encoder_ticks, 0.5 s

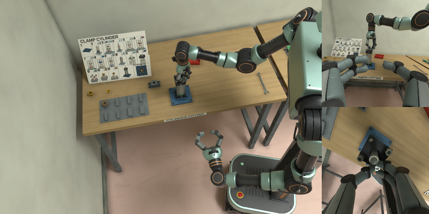R joints 34 0 67 0 -101 124, 592 -237 1039, 0 0 -100, -56 -83 0, 0, tips 0 -8 145, 12 7 146, -12 8 146. L joints -11 11 84 114 -73 -20, 422 95 1080, 37 -92 11, -93 -37 0, 29, tips 0 24 129, 12 -23 131, -12 -23 131. Torso joints 943. Base. Camera 395 754 2317, 19 -52 -84, -97 -21 -9
2434,2048,2813,2047,900,3461,0,0,-8,145,12,7,146,-12,8,146,1925,2172,2999,3340,1223,1819,29,0,24,129,12,-23,131,-12,-23,131,943,0,0,2048

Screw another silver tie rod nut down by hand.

2435,2051,2815,2051,897,3911,0,0,-4,144,12,4,145,-12,5,146,1924,2172,3001,3340,1223,1819,29,0,24,129,12,-22,131,-12,-23,130,943,0,0,2048
